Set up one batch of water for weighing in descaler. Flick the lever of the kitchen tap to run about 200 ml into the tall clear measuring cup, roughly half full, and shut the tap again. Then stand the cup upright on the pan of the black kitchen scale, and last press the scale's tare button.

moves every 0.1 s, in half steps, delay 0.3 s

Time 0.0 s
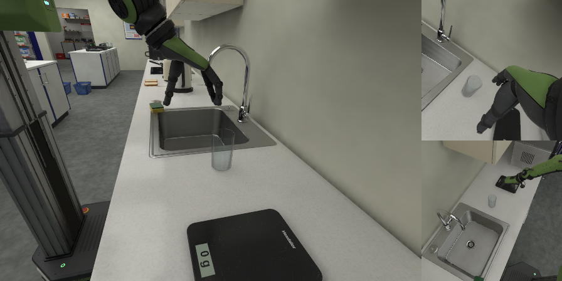C527 R492530368500600500597500525096t515488623i521606624m504606625r487607622e417431357

hold
R500504500
R500516500e500518500
R500534500e498534499
R500548500e502544501
R502554501e506546505
R502554501e506546505
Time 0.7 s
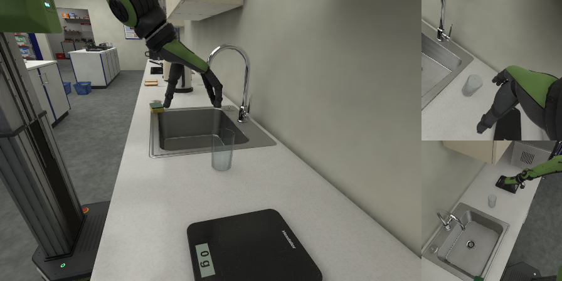C527 R491534368500600500597500525096t515488623i521606624m504606625r487607622e417435357

R502550501e503544504
R502546501e502544501
R502542501e498542499
R502532501e494540495
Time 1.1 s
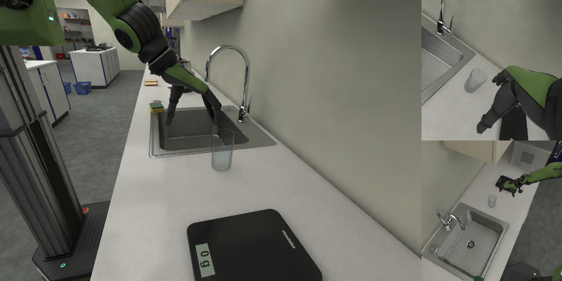C527 R491546368499600499597501524096t515488623i521606624m504606625r487607622e418445358

R500518500e494524495
hold
hold
hold
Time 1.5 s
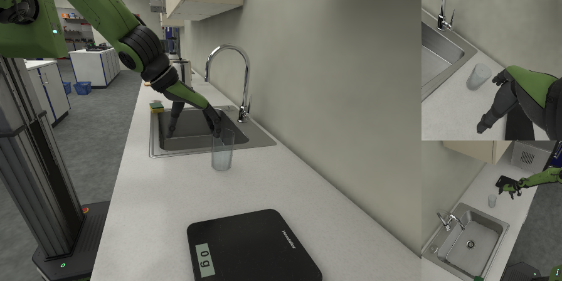C527 R492553368500600500597500525096t515488623i521606624m504606625r487607622e417453357

hold
R494498499507510495500
R487494496518522486500
R478488491523530480500
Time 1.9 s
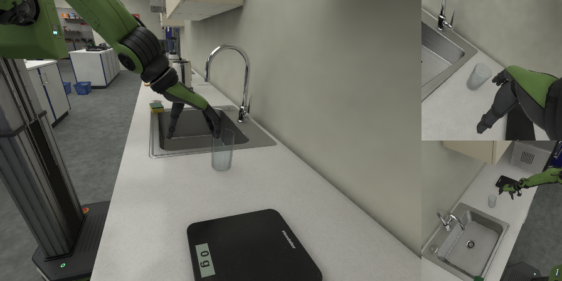C527 R491552368500600500597500525096t515488623i521606624m504606625r487607622e417453357

R471488490528536476500
R472488493530538475500
R478490496533538474500
R482490500532538471500
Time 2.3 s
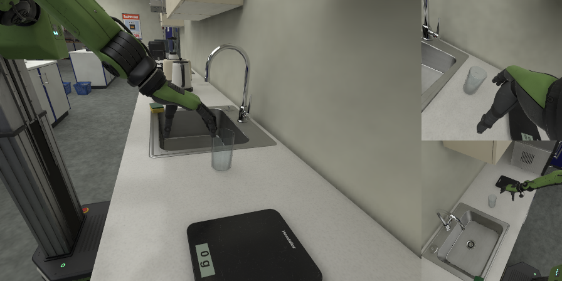C527 R488550367515598515599484503096t515488623i521606624m504606625r487607622e405458345

R487492505531538473500
R494494508532540476500
R502496514532540476500
R510502520532542480500
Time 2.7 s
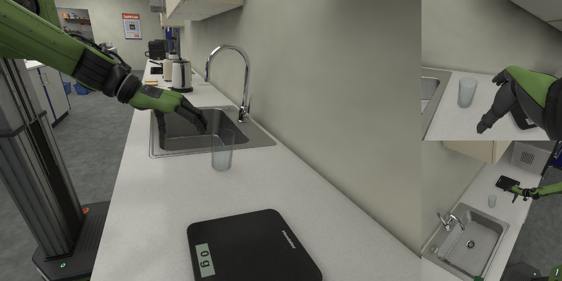C527 R485548368540587529590469469096t515488623i521606624m504606625r487607622e386479332

R522506524534544485500
R531510528535544493500
R538512532534542499500
R541516529533540505500
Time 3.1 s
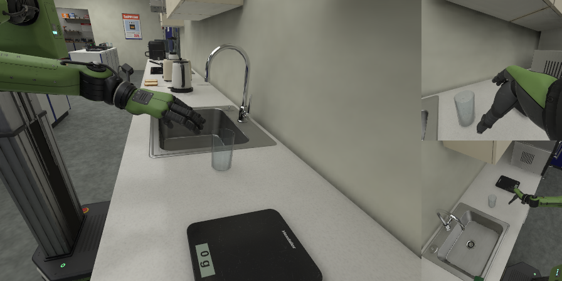C527 R488547371562572532569469435096t515488623i521606624m504606625r487607622e375513337

R539518526530536511500
R530516517524528510500
R520512510518520509500
R510506503508512506500
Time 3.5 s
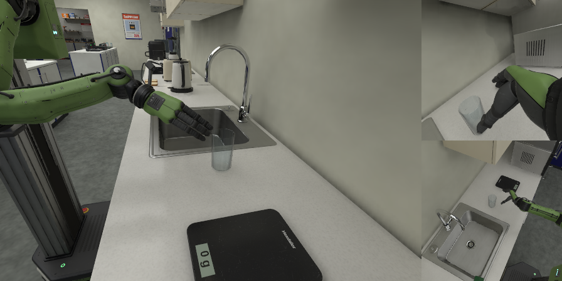C527 R496550378569566529547490412096t515488623i521606624m504606625r487607622e383538359

R502502501504504502500
hold
hold
hold
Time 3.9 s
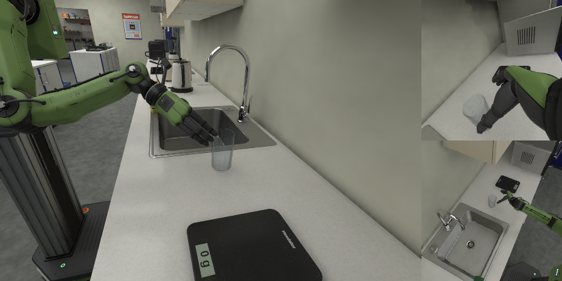C527 R499552379569567529538500408096t515488623i521606624m504606625r487607622e388541366

hold
R515510505500496500500
R530522512500492500500
R539534517500490500500
R541540516500490500500
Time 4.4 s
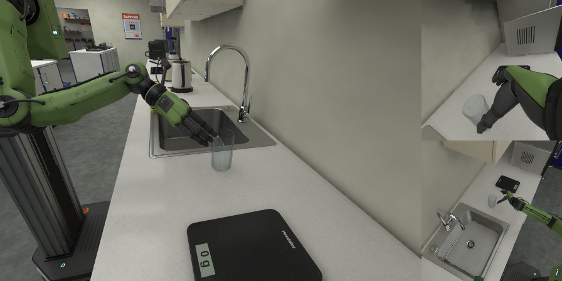C527 R499552379569567529539500408096t515488623i521606624m504606625r487607622e389541366

R540542518500490500500
R537540516500490500500
R529534514500492500500
R522526511500494500500
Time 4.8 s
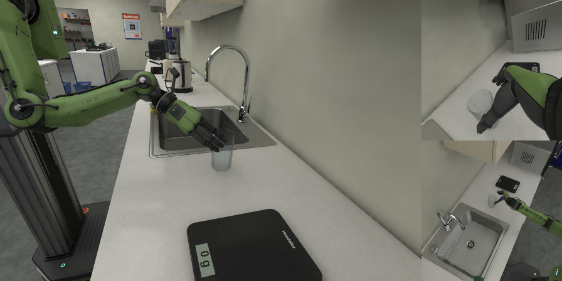C527 R508560383566567534545500411096t515488623i521606624m504606625r487607622e393544374

R511514505
hold
hold
hold
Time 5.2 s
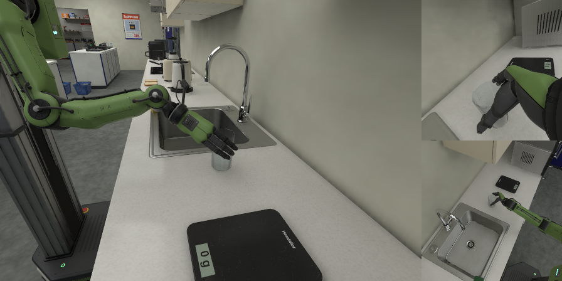C527 R513567386564567537550500413096t515488623i521606624m504606625r487607622e397545379

R500500500
Rt500508501i500492501m500492500r500492500
Rt500511501i500488501m500488500r500488500
Rt500512501i500487501m500488500r500488500
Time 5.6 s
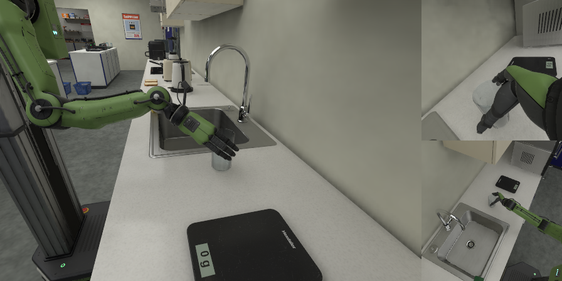C527 R513567386564567537550500413096t515488623i521606624m504606625r487607622e397545379

Rt500512500i500489500m500488500r500488500
Rt500512500i500489500m500488500r500488500
Rt500512500i500489500m500488500r500488500
Rt500512500i500489500m500488500r500489500
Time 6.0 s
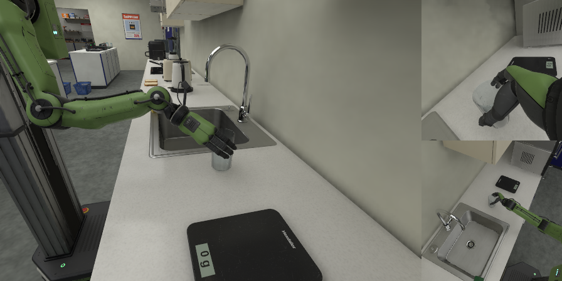C527 R513567386564567537550500413075t515502624i521591626m504592625r488593622e397545379

Rt500511500i500497500m500498500r500498500
Rt501525498i500492499m500497499
Rt502535494i499487498m500494498
R499490502t502532494i499485498m500491498r500496499
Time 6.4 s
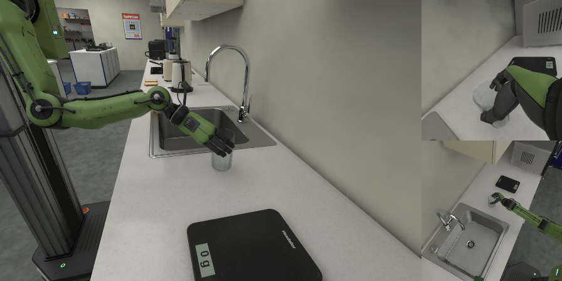C527 R513567386564567537550500413062t515506624i521582626m504584626r487580622e397545379

R500470504500502500500t502532494i499480498m500487498r500494499
R498452517t501531494
R495442538500498500500i500480498
R492452563500490500500r501495500
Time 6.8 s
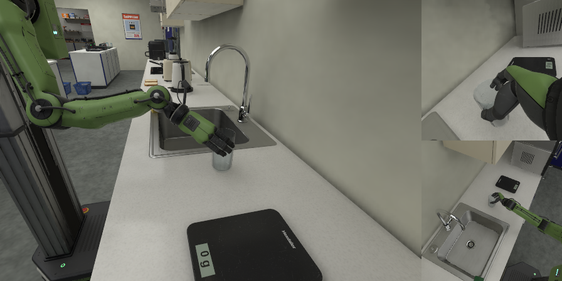C527 R513565386564567537550500413060t516511625i520585625m504587625r487582621e397544379

R489472586500484500500
R487490598500478500500
R487496603500476500500
R487500603500476500500t500533493m501488498
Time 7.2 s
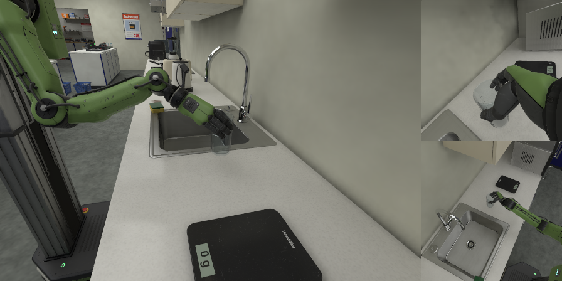C527 R511555398562567541555500416060t516510625i521584625m503586625r487581621e398546384

R486502602500478500500
R486504602501478498500
R487512603501476498500
R486522600500478500500
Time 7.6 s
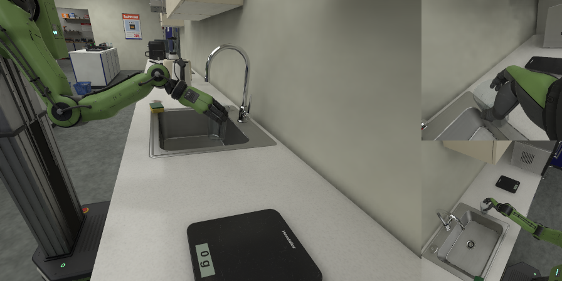C527 R508555420554567550568500427060t516510625i521584625m504586625r487581621e398550396

R486532596502478501500t499533494
R488542592500480500500
R488554588500480500500
R489562581500484500500
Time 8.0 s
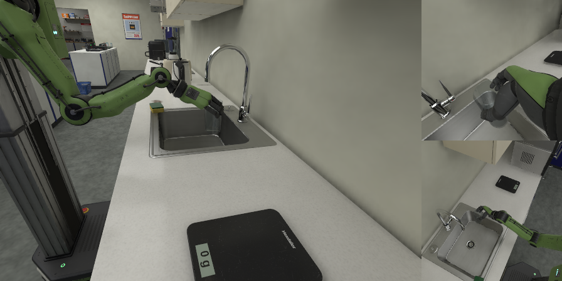C527 R505559442545567559579500439060t516510625i521584625m504586625r487581621e396553411

R490568575502486501500
R489572573500486500500
R488574570500488500500
R491578564500490500500
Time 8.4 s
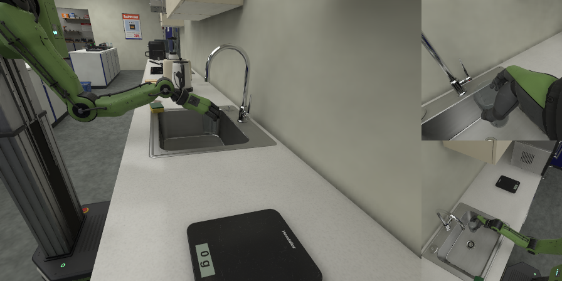C527 R502573460537567564587500450060t515509625i521583625m504586625r487581622e392554422

R492582556500492500500
R494582544500494500500
R496582527500496500500
R497572514
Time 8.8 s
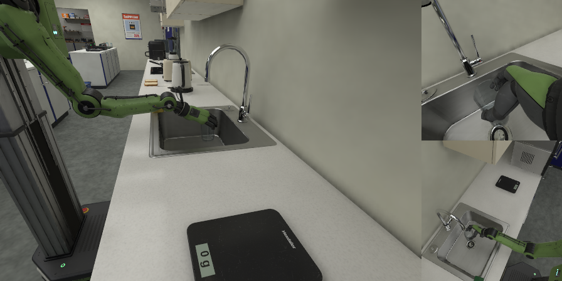C527 R500590474531567567591500458060t515509625i521583625m504586625r487581622e392553430

R498554504
R498534499
R499514497
hold
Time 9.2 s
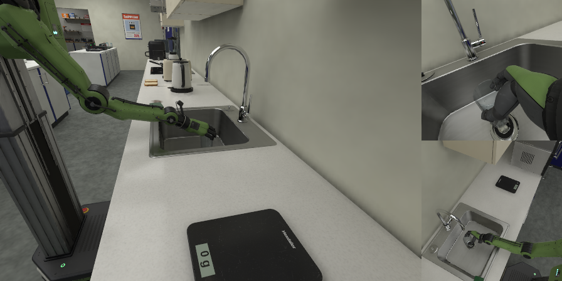C527 R499605479530567568591500459060t514509625i521583625m504586625r487581622e397549432

hold
hold
R501502498
R499508497
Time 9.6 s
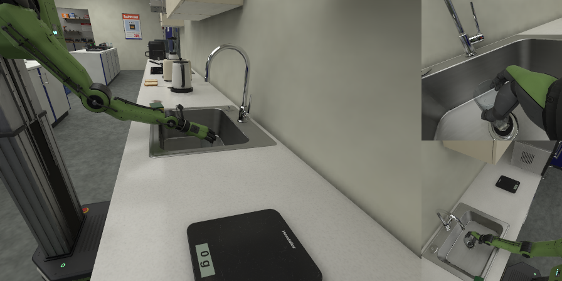C527 R499607478530567568591500459060t514509625i521583625m504586625r487581622e398549432

R499510497
R498510499t502533494i500482498
R500510500
R500510500
R500512500
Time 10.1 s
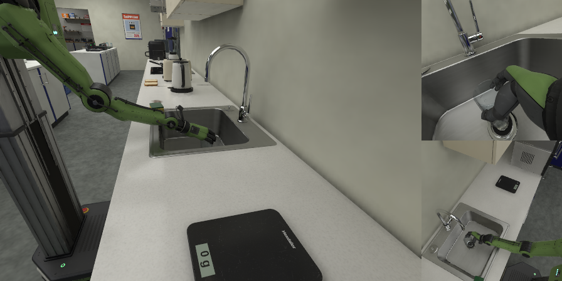C527 R499609478530567568591500459060t514509625i521583625m504586625r487581622e399548432

R498514499
R498498499
hold
hold
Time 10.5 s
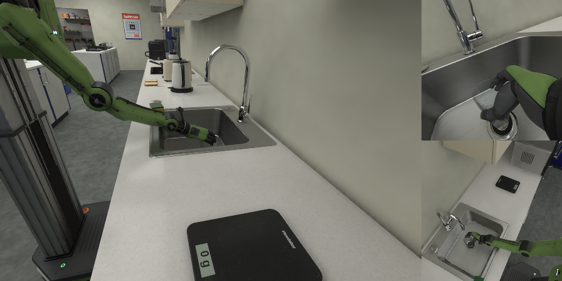C527 R500610478531567568591499459060t517509625i522583625m504585625r488580621e401547432

hold
Rt499533493m500489499
hold
Rt499517498i499491499m500494499r500498500
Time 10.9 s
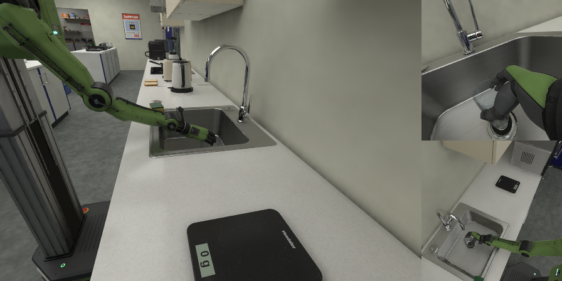C527 R500610478530567568591500459060t516509625i522583625m504585625r488580621e400548432

R500498500t501500500i500499500m500500499r500499500
Rt501499500i500502500m500501500r500502500
R499496502t501498500i500503500m500503500r500503500
Rt500498500i500504500m500504500r500505500
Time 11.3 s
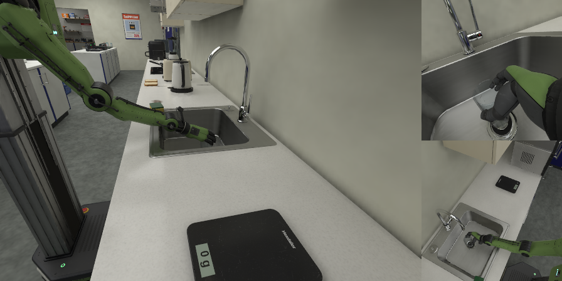C527 R499610478530567568591500459061t516508624i521583625m504585625r487581621e400548432

R500496500t500492500i500507500m500508500r500510500
Rt499486500i500515500m500515500r500517500
R498498499t499485499m500515500r500518500
R497492496m500509500
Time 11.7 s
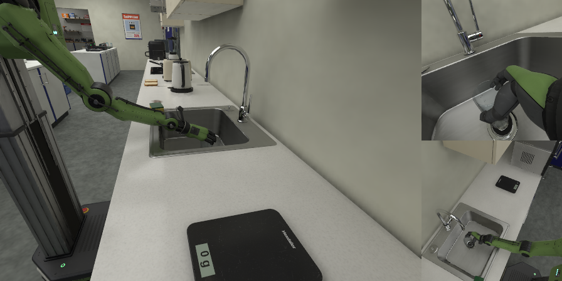C527 R499609478530567568591500459068t516505624i521587625m504589625r487585622e399548432

R495478491500502500500i500504499r500506500
R493460483
R491438473500504500500
R499420466502506501500
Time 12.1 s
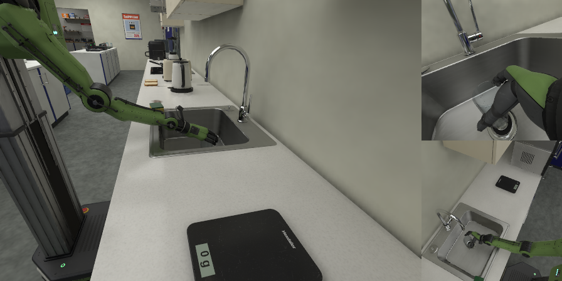C527 R499608478531567568591500459096t515490624i521602625m504604625r487604622e397550431

R513410464504508500500
R529408463504510500500
R543410463506512501500
R551410465508512502500
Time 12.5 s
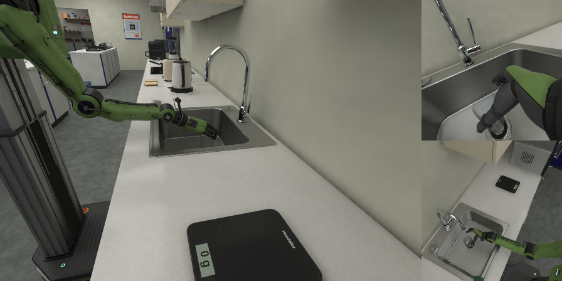C527 R499593471533566567590501456096t515489623i521604625m504605625r487605622e391554427

R553412466508514502500
R552410467507512499500
R550408471507512499500
R550408475509512500500
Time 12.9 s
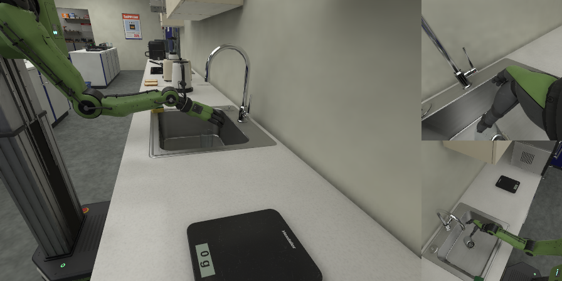C527 R508573463538563567585504448096t515489623i521604625m504605625r487605622e399550424

R552406481509512500500
R550404489509510500500
R547402494507508499500
R547404499507506499500
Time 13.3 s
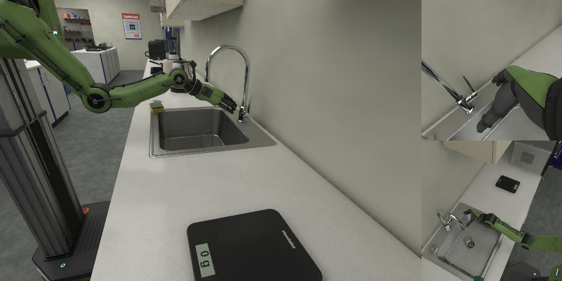C527 R519553457545559567580508440096t515489623i521604625m504605625r487605622e410543422

R547404505509506500500
R543406508507504499500
R539410508507504499500
R532424507507504499500
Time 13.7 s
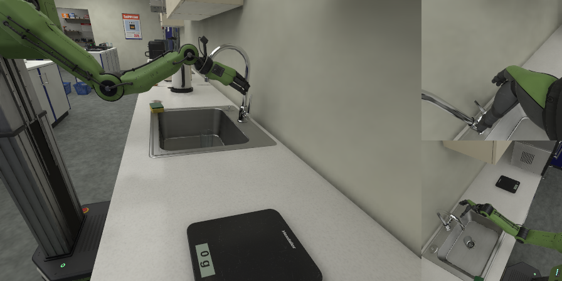C527 R530532457549555568576511436096t515489623i521604625m504605625r487605622e422531424

R526442506
R516464503503502499500
R507484499
hold
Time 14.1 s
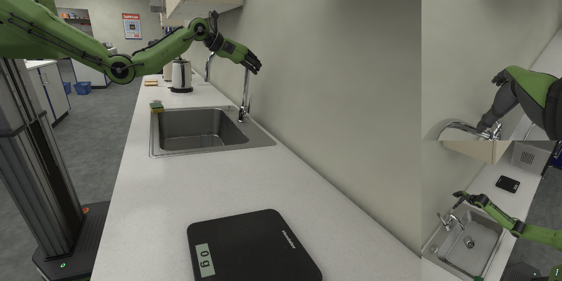C527 R538514459551551570574515435096t515489623i521604625m504605625r487605622e431518427

hold
hold
R499504502
R499512502e500510500
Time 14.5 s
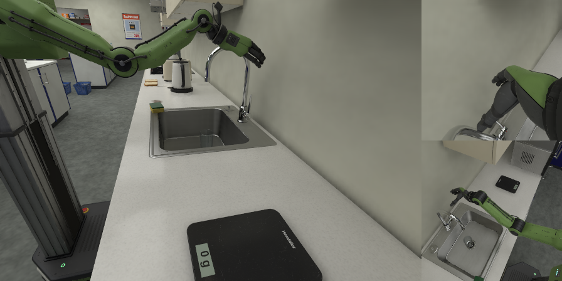C527 R540510459551550570574515435096t515489623i521604625m504605625r487605622e431517427

R500524500e500524500
R500536500e502536501
R500544500e500542500
R500548500e498544499
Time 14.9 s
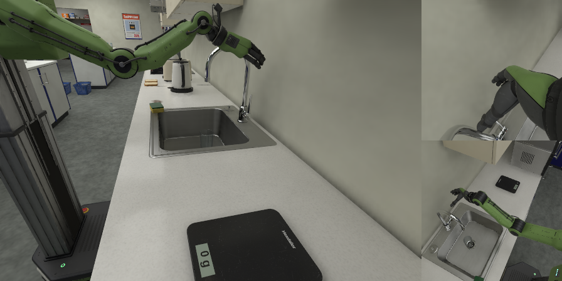C527 R540513459551550570574515435096t515489623i521604625m504605625r487605622e431519427

R499544502e500542500
R499544502e500542500
R500540500e500540500
R500540500e500538500
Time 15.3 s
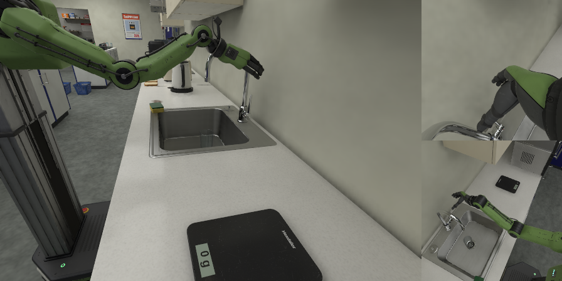C527 R540523459551550570574515435096t515489623i521604625m504605625r487605622e431529427

R500536500e500536500
R500536500e502536501
R500538500e502538501
R500540500e500540500
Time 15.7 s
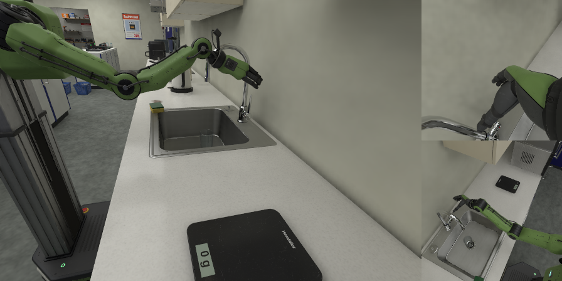C527 R540532459551550570574515435096t515489623i521604625m504605625r487605622e431537427

R500538500e500538500
R500536500e500538500
R500538500e500540500
R499540502e500542500
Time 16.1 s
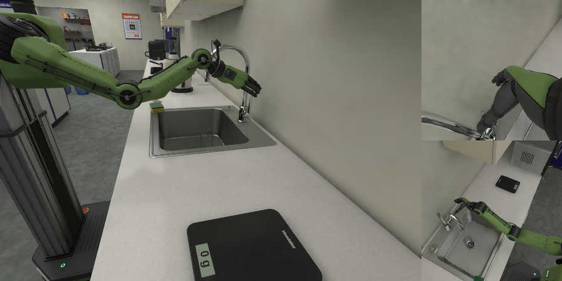C527 R540541459551550570574515435096t515489623i521604625m504605625r487605622e431546427

R499540502e500542500
R500532500e502538501
R500520500e504526502
hold
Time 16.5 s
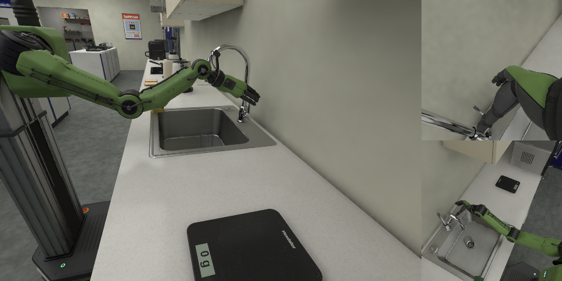C527 R540549459551550570574515435096t515489623i521604625m504605625r487605622e431555427

hold
hold
hold
hold
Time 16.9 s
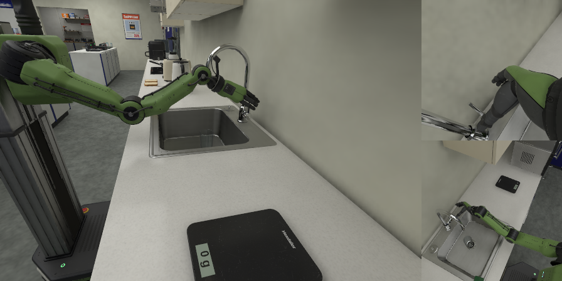C527 R540552459551550570574515435096t515489623i521604625m504605625r487605622e431558427

R510508516500498500500t500507501i500494501m500496500r500496500
R518514531500494500500t500515501i500485501m500488500r500489500
R524514538500494500500m500488500r500489500
R525514539500494500500t500511500i500490500m500488500r500489500
R526514542500494500500t500511500i500490500m500488500r500489500
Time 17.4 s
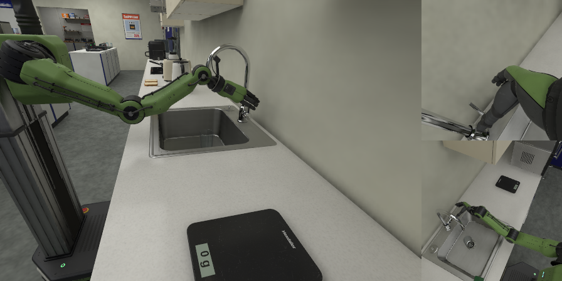C527 R541553461550550571575515436093t515493624i521600625m504602625r487603622e432556429

R525514539500494500500t500513500i500490500m500488500r500489500
R522512533500496500500t500512500i500490500m500488500r500488500
R515508523500496500500t500510500i500489500m500488500r500488500
R508504511t500509500i500487500m500488500r500488500
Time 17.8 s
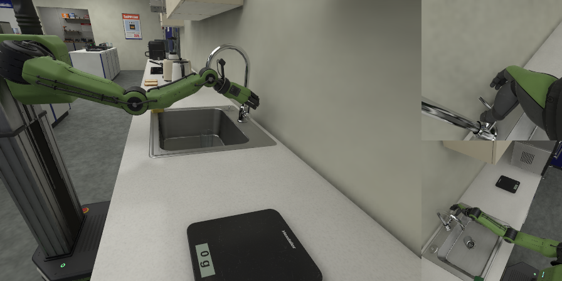C527 R547556470547550573578515439061t515509625i521584626m504586625r487588622e435546433

Rt500509500i500487500m500488500r500488500
Rt500510500i500493500m500489500r500487500
Rt500506500i500494500m500494500r500494500
Rt500505500m500496500r500495500
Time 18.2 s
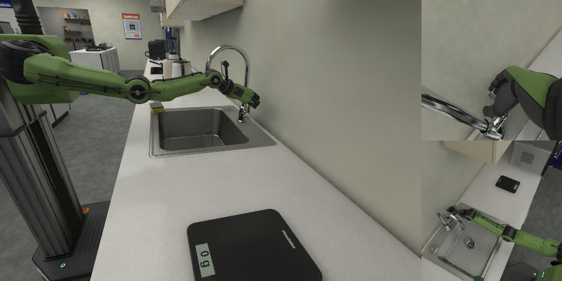C527 R549558475545550574579515441033t515522625i521570626m504571626r487573622e437540434

Rt500502499i500496499
Rt500504500i500495500m500496500r500496500
Rt500505500i500494500m500494500r500494500
Ri500495500r500494500
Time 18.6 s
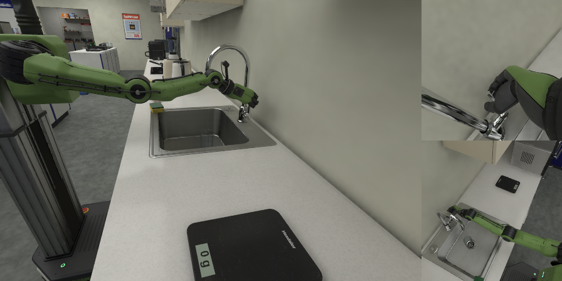C527 R549558475545550574579515441017t515530625i521562626m504562626r487563622e437540434

Rt500505499i500493499m500500499r500494500
Rt500506500i500494500r500494499
Rt500506498i499497499m500495498r500494499
Rt501516494i499491496m500490497r501496498
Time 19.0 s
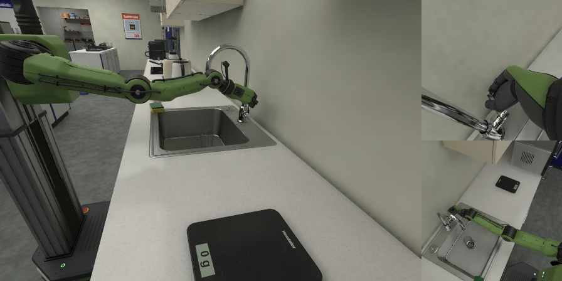C527 R550558474546550574579515441008t515535625i521556626m504559627r487557622e437540434

Rt503527488i498484491m500488496r501494498
R493500501503500495500t503530485i499483490r501495498
R481502497504500487500t504532485i499484491m501489496r501496498
R471506495506500478500i501486493r501494497
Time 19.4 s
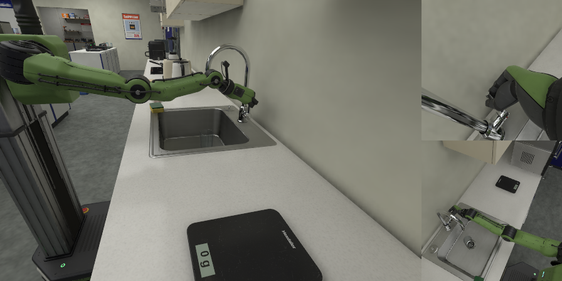C527 R550558474546550574579515441004t515536625i521552626m504557625r487553622e437540434

R464510491509500473500t505530486m501488495
R462512490510500471500
R464514491510500471500
R470514494508500475500
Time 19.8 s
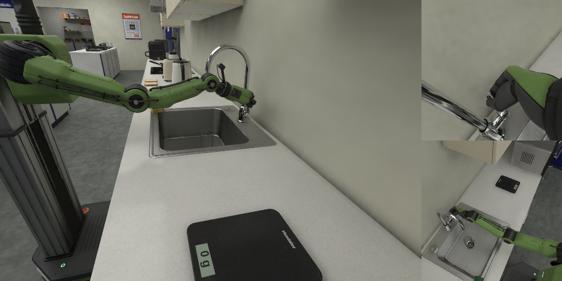C527 R546558474551542575581506441001t515538624i520550624m504558626r487555622e431557433

R478512496506500483500i499488495m501486494
R486508497504500491500
R489506499
R494504499
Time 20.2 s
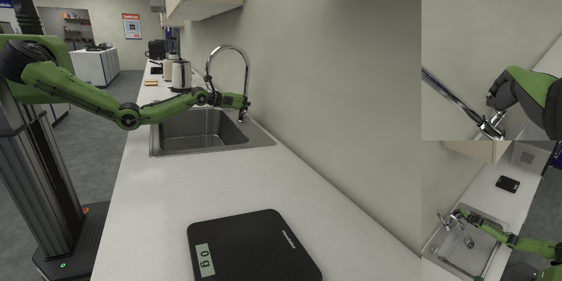C527 R541560472558527577581493441001t514537624i520549624m503558627r487555622e423569431

hold
hold
hold
hold
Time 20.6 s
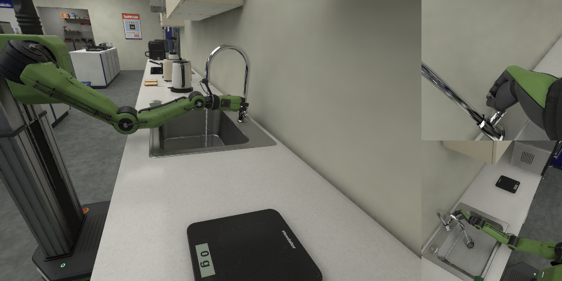C527 R540560472559524577580491441002t514537624i519550624m503558627r487555622e422570431

hold
hold
hold
hold
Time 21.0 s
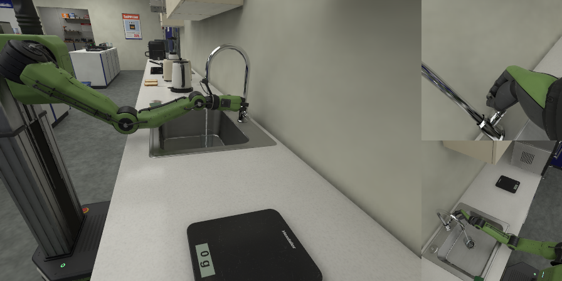C527 R540560472559524577580491441002t514537624i519550624m503558627r487555622e422570431

hold
hold
hold
hold
